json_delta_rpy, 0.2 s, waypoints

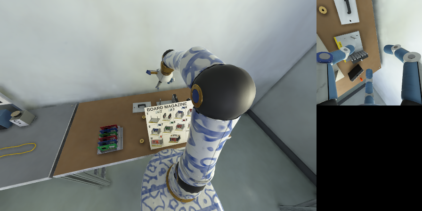R 576 -31 1166, 53 -1 -85, 61 -69 39, 72, tips 0 -44 147, 38 22 147, -38 22 146. Base. Camera 16 132 1595, 64 -16 -75, -24 -97 0

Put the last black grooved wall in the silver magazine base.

{"arm": {"position": {"x": -8.4, "y": -40.1, "z": -20.5}, "rotation": {"roll": 2.1, "pitch": 2.6, "yaw": -3.0}, "thumb": {"thumb_x": 0.0, "thumb_y": -0.2, "thumb_z": 0.0}, "index": {"index_x": 0.3, "index_y": 0.1, "index_z": 0.0}, "middle": {"middle_x": 0.2, "middle_y": -0.1, "middle_z": 0.0}}}
